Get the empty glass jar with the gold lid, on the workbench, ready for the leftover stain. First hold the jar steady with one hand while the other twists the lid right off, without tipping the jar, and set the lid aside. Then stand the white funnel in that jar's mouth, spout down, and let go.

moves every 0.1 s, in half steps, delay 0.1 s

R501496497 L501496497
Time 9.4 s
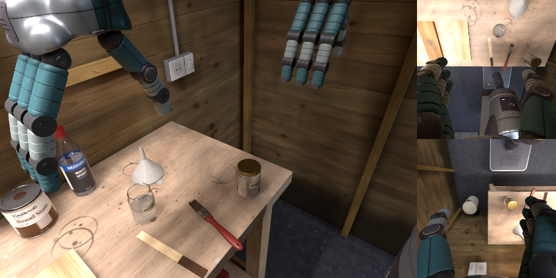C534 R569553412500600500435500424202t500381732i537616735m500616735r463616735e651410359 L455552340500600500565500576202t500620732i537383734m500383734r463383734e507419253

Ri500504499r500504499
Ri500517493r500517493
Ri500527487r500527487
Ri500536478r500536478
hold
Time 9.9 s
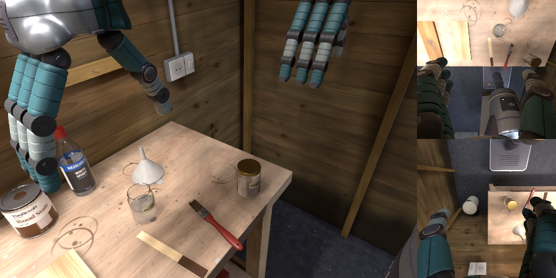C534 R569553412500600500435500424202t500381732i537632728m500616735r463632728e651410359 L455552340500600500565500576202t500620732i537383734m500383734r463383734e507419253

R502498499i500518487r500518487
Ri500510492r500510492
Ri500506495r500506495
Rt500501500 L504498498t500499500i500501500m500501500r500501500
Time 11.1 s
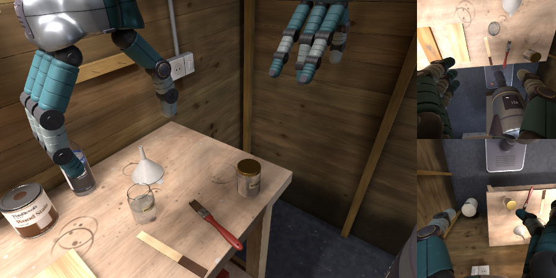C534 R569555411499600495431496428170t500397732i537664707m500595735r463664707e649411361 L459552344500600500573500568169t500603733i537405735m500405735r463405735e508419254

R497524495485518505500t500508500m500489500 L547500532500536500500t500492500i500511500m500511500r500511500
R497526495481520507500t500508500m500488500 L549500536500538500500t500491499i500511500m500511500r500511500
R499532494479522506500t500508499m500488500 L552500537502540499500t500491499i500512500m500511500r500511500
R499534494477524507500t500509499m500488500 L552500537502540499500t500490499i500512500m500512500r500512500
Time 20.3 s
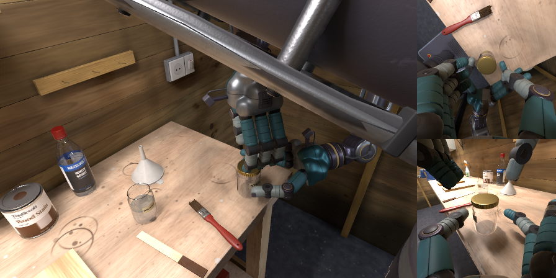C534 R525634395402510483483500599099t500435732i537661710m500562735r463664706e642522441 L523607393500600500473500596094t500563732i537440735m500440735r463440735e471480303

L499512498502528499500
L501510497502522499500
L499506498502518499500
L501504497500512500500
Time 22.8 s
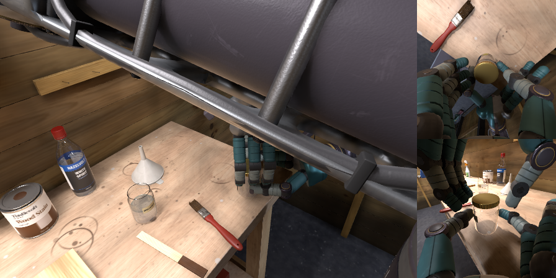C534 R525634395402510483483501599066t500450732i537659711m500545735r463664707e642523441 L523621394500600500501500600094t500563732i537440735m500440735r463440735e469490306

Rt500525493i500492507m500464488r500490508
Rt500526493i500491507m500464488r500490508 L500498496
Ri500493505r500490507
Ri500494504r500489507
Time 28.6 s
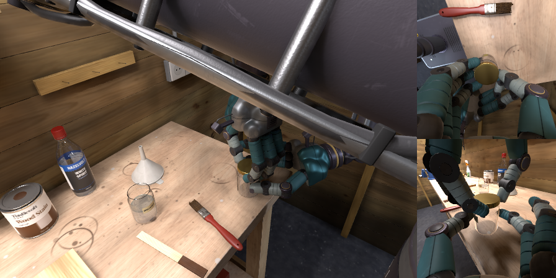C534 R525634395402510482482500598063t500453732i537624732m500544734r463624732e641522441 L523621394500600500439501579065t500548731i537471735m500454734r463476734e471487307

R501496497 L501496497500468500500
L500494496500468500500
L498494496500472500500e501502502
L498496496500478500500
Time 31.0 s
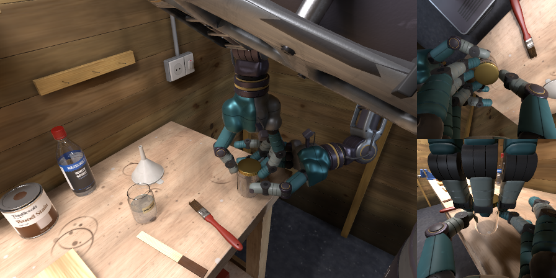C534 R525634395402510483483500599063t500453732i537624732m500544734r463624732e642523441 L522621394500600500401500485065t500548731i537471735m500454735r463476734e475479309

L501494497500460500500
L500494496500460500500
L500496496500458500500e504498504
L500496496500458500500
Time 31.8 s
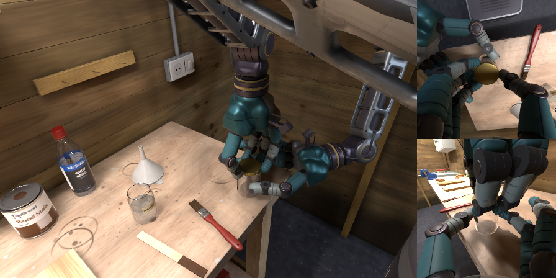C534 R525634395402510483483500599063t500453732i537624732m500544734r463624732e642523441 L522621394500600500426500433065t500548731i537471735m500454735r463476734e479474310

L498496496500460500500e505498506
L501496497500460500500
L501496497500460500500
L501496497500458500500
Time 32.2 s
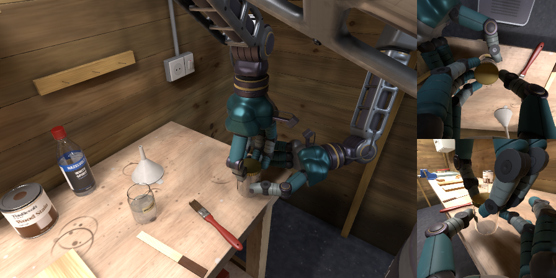C534 R525634395402510483483500599063t500453732i537624732m500544734r463624732e642523441 L522621394500600500448500414065t500548731i537471735m500454734r463476734e480472311

L501496497500458500500
L501496497500460500500
L500496496500460500500e505500506
L500496496500460500500
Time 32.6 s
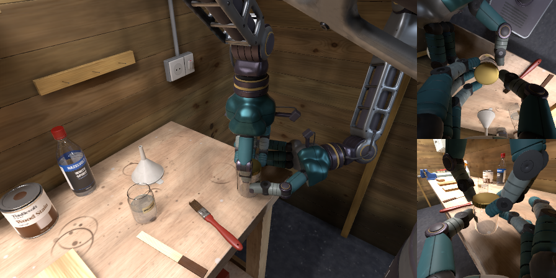C534 R525634395402510483483500599063t500453732i537624732m500544734r463624732e642523441 L522621394500600500476500403065t500548731i537471735m500454734r463476734e483469312

L500496496500458500500
L501496497500458500500
L501496497500460500500
L501496497499460498500
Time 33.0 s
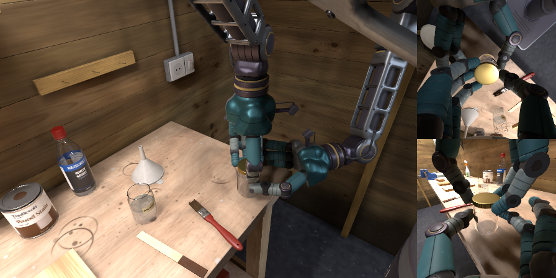C534 R525634395402510483483500599063t500453732i537624732m500544734r463624732e642523441 L522621394500600500505500400065t500548731i537471735m500454734r463476734e485467312

L500496496499460498500
L500496496500462500500
L502496495500466500500e508500507
L502496495500474500500
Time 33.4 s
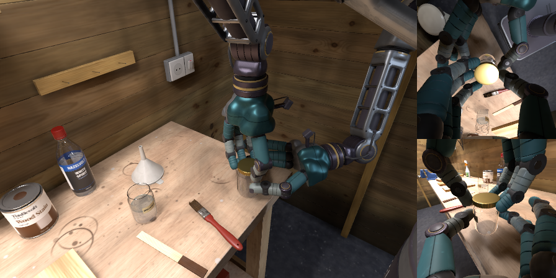C534 R525634395402510483483501599063t500453732i537624732m500544734r463624732e642523441 L522621394500600500533500406065t500548731i537471735m500454734r463476734e487464313

L500496496500480500500
L501496497498486501500
L501496497498490501500
hold
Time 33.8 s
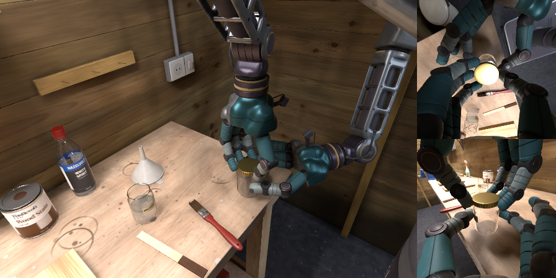C534 R525634395402510483483500599063t500453732i537624732m500544734r463624732e642523441 L522621394500600500547500412065t500548731i537471735m500454734r463476734e489463313

hold
L500496496499498498500
L501496497499494498500
L501496497500488500500
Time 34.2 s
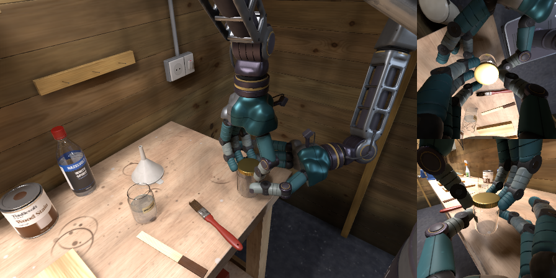C534 R525634395402510483483501599063t500453732i537624732m500544734r463624732e642523441 L522621394500600500549500413065t500548731i537471735m500454734r463476734e489463314

L501496497500482500500
L503496496500476500500
L501496497499470498500
L501496497500464500500e506500508
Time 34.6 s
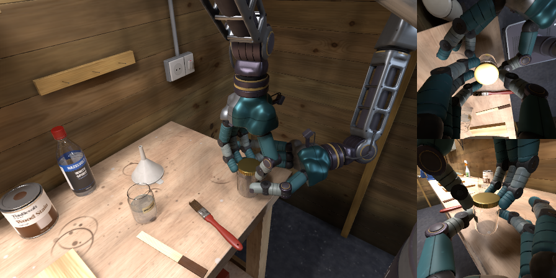C534 R526634395402510483483501599063t500453732i537624732m500544734r463624732e642523441 L522621394500600500559500419065t500548731i537471735m500454734r463476734e490461314

L501496497500460500500
L503494496500458500500
L503494496499458498500
L501496497499458498500
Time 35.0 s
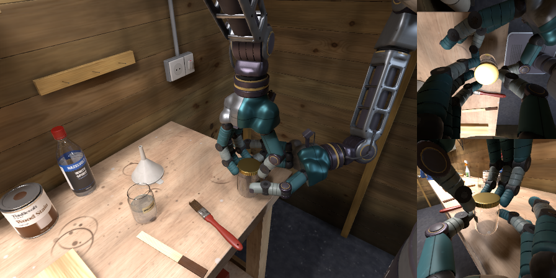C534 R525634395402510483483501599063t500453732i537624732m500544734r463624732e642523441 L522621394500600500579500438065t500548731i537471735m500454734r463476734e493459315

L501496497500460500500
L501496497500460500500
L503496496500460500500
L503496496500458500500e509500509
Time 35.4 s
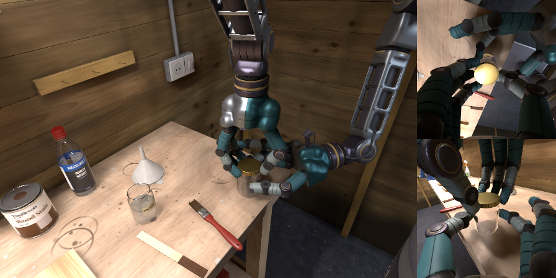C534 R526634395402510483483501599063t500453732i537624732m500544734r463624732e642523441 L522621394500600500593500463065t500548731i537471735m500454734r463476734e496457316

L501496497500458500500
L501496497500460500500
L501496497500460500500
L503494496500460500500
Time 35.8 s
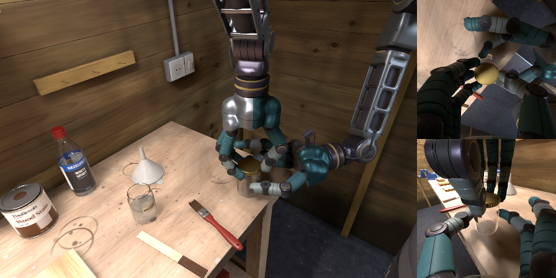C534 R525634395402510483483501599063t500453732i537624732m500544734r463624732e642523441 L522621393500600500600500492065t500548731i537471735m500454735r463476734e499455317

L503494496500460500500
L501496497500460500500
L499496498500458500500
L499496498500458500500
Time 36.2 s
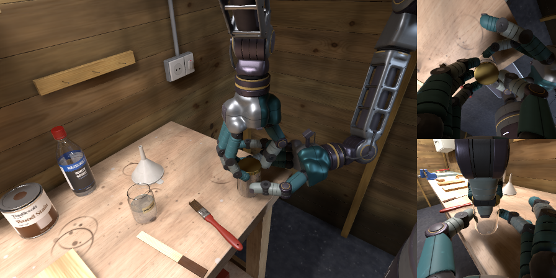C534 R525634395402510483483500599063t500453732i537624732m500544734r463624732e642523441 L523621393500600500598500521065t500547731i537471735m500454735r463476734e503452319

L501496497500460500500e511498508
L501496497500460500500
L501496497500460500500
L501496497500460500500
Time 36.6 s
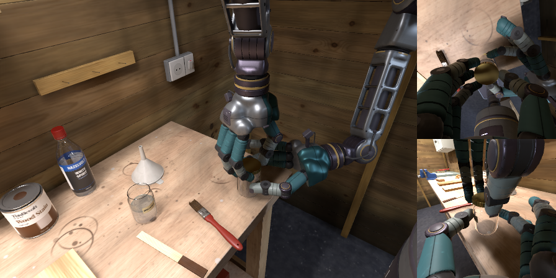C534 R525634395402510483483500599063t500453732i537624732m500544734r463624732e642523441 L523620393501600500587500549065t500547731i537471735m500454735r463476734e506451320

L501496497501460502500
L501496497501460502500
L500496496501460502500
L500496496500460500500e532494515
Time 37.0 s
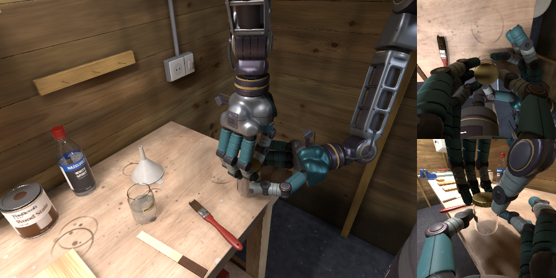C534 R525634395402510483483500599063t500453732i537624732m500544734r463624732e642523441 L523620394500600500570500572065t500547731i537471735m500454735r463476734e511448322

L501498497500460500500e549488522
L502496499500460500500e561486528
L501496497499460503500e567486527
L501496497499460503500e567490527
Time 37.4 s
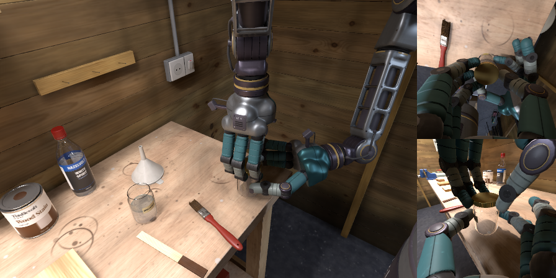C534 R525634395402510483483500599063t500453732i537624732m500544734r463624732e642523441 L523620394501600500546499589065t500547731i537471735m500454735r463476734e520445324

L500496496499460503500e567492527
L499494498501464502500m500515496r500509497e562494525
L500496496501468502500e555498521
L501496497501474502500
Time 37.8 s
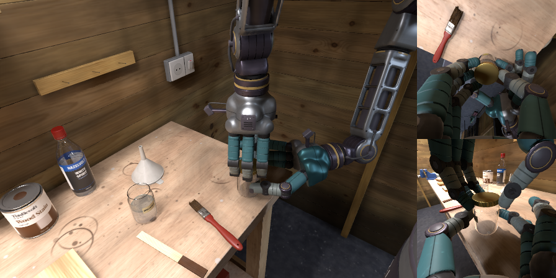C534 R525634395402510483483500599063t500453732i537624732m500544734r463624732e642523441 L523620394501600500519500598065t500547731i537471735m500454734r463476734e532443328

L501496497499478503500e535504516
L501496497498486501500e528506515
L501498497500492500500
hold
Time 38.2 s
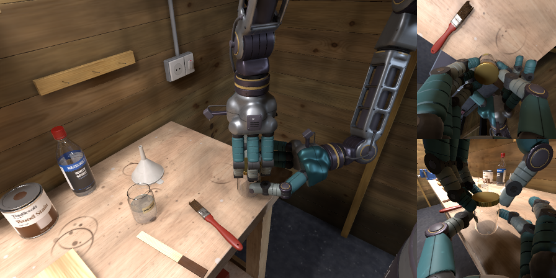C534 R525634395402510483483500599063t500453732i537624732m500544734r463624732e642523441 L523620394501600500503500600065t500547731i537471735m500454734r463476734e538442330

hold
hold
hold
L501496497e514506511
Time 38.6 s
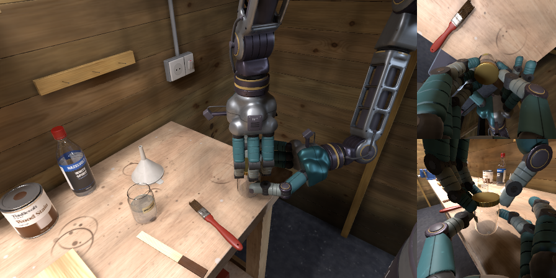C534 R525634395402510483483500599063t500453732i537624732m500544734r463624732e642523441 L523620394501600500501500600065t500547731i537471735m500454734r463476734e539442330

L501494497
hold
L498494496e516504510
L498494496
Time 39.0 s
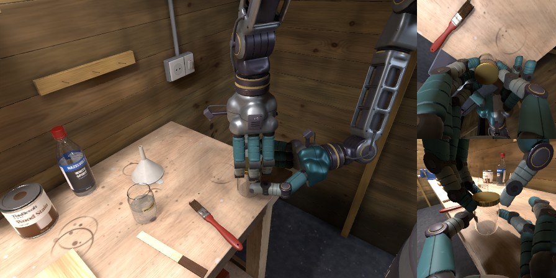C534 R525634395402510483483500599063t500453732i537624732m500544734r463624732e642523441 L523620394501600500502500600065t500547731i537471735m500454734r463476734e541442331

L501492497
L499490498e517504507
L499490498e522504509
L501490497
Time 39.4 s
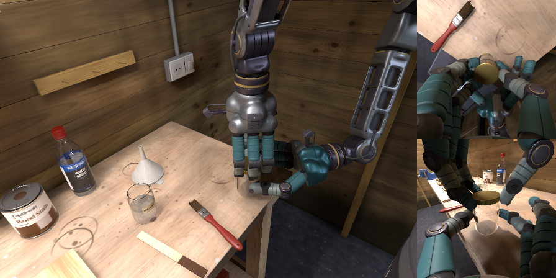C534 R525634395402510483483500599063t500453732i537624732m500544734r463624732e642523441 L523619394501600500502500600064t500547731i537471735m500455734r463476734e544441332

L503490496
L500488496e519502506
L501488497
L503486496
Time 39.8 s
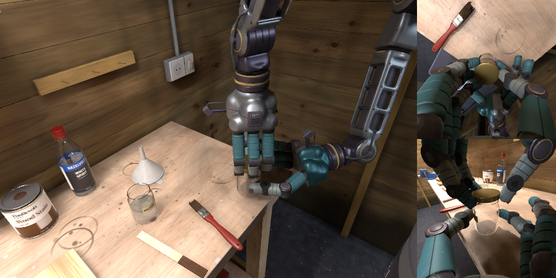C534 R525634395402510483483500599063t500453732i537624732m500544734r463624732e642523441 L523618394501600500502500600064t500547731i537471735m500455734r463476734e547441332

L501486497
L500484496
L500486496498500501500
L501490497
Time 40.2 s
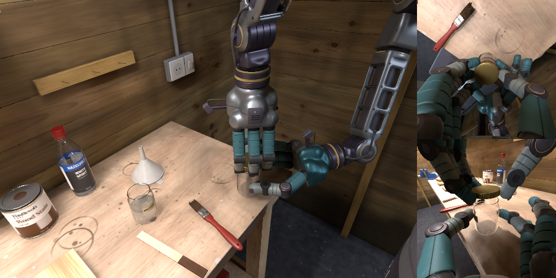C534 R525634395402510483483500599063t500453732i537624732m500544734r463624732e642523441 L523615394501600500502500600064t500547731i537471735m500455734r463476734e549439331

hold
hold
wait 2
Rt500512497m500480495 L500494496
Rt500499500m500499500 L500492496
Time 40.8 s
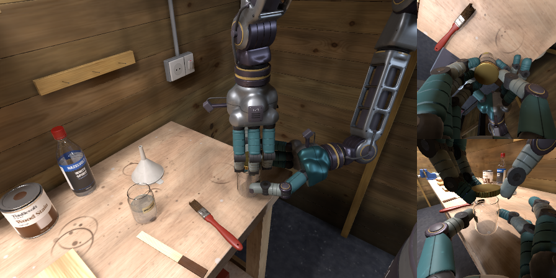C534 R525634395402510483483500599063t500453732i537624732m500544734r463624732e642523441 L523615394500600499502501600064t500547731i537471735m500455734r463476734e550439331

Rm500501500 L498488496
Rt500499500m500501500 L496484497
Rt500499500m500501500 L496480500
Rt500498500i500503499m500502500r500503499 L494478501500504500500
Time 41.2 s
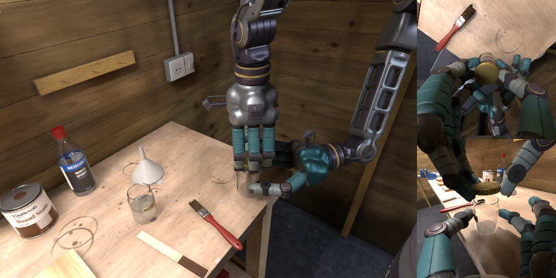C534 R525634395402510483483500599067t500450732i537624732m500546735r463624732e642523441 L523613394500600500502500600064t500547731i537471735m500455734r463476734e550438330

Rt500491500i500518491m500509500r500518491 L488474504500506500500
Rt500485500i500525486m500515500r500522488 L483472506500508500500
Rt500483500i500528482m500517500r500522487 L476472510500510500500
Rt500489500i500520486m500511500r500519487 L473476513500514500500
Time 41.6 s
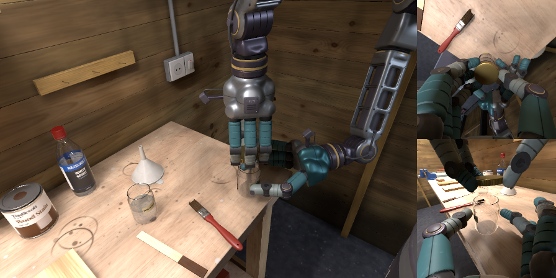C534 R525634395402510483483500599083t500443732i537640725m500554735r463639725e642523441 L521609395500600500505500600064t500547731i537471735m500455734r463476734e549437328

Ri500514489r500516489 L468480516502514499500
Ri500507494r500512491 L464484518502514499500
Ri500503497r500507494 L461488520501514502500
Ri500505496 L458492519501516502500
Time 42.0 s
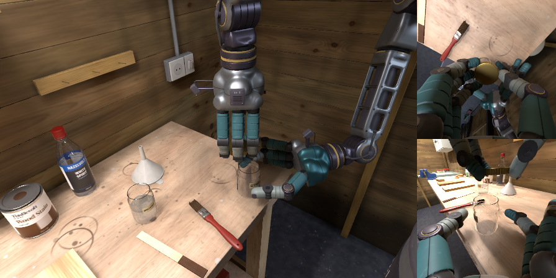C534 R525634395402510483483500599104t500433732i537660710m500565735r463661709e642523441 L514605399500600500515500599064t500547731i537471735m500455734r463476734e544437327

L457500522503516501500
Ri500503497r500504496 L453504522502514499500
L454510523502514499500
Rr500506495 L454514523503514501500
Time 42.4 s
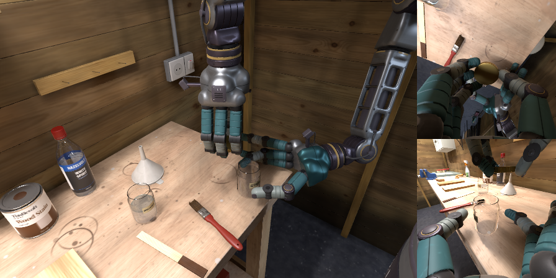C534 R525634395402510483483500599104t500432732i537664707m500565735r463660710e642523441 L506605403500600500526500597064t500547731i537471735m500455734r463476734e538441329

L456522520503514501500
Rr500503497 L456526520503514501500
L457532522503516501500
L462540522503516501500
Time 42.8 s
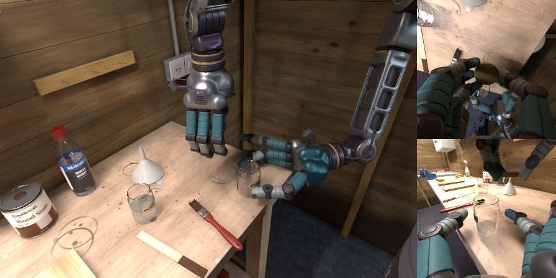C534 R525634395402510483483500599104t500432732i537664707m500565735r463665706e642523441 L496610408500600499535501594064t500547731i537471735m500455734r463476734e532448333

L466548522503514501500
L469554518505512502500
L473558513505512502500e463554521
L479558506503510501500
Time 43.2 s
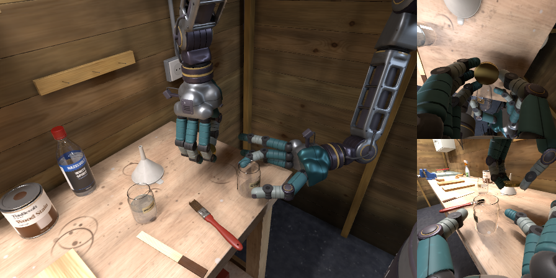C534 R525634395402510483483500599104t500432732i537664707m500565735r463664707e642523441 L489620413501600499545500589064t500547731i537471735m500455734r463476734e525458338

L485554505503506501500
L490550503503504501500t500477494i500514495
L496542500
L499534498
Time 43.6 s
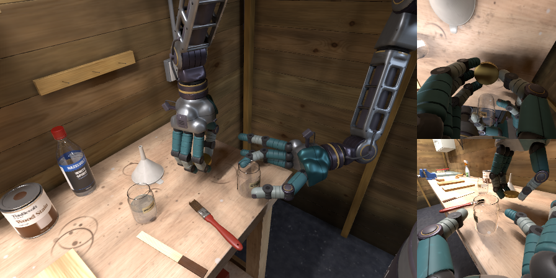C534 R525634395402510483483500599104t500432732i537664707m500565735r463664707e642523441 L485631415501600499550500587064t500547731i537472735m500455734r463476734e520468342

L501522497
L501512497
L501502497503500501500
hold
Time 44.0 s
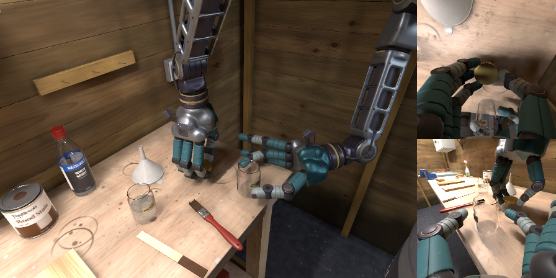C534 R525634395402510483483500599104t500432732i537664707m500565735r463664707e642523441 L485637415500600500550500586064t500547731i537472735m500455734r463476734e519471343

hold
hold
L501500497
L501504497
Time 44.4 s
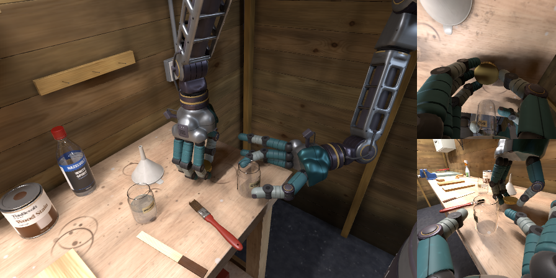C534 R525634395402510483483500599104t500432732i537664707m500565735r463664707e642523441 L485638415500600501550499586064t500547731i537472735m500455734r463476734e519471343

L501506497
L501504497
L501502497
L501502497
